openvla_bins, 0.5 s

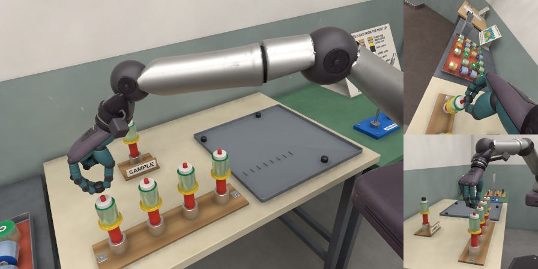R -218 105 626, 9 85 52, -98 18 -12, 14, tips 15 32 124, 24 61 125, 6 61 125, -10 42 56, -22 42 51. Base. Camera 628, -7 -84 -53

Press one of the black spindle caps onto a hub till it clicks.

129 137 134 128 128 127 0 128 128 128 128 128 128 128 128 128 128 128 128 128 128 128 128 128 128
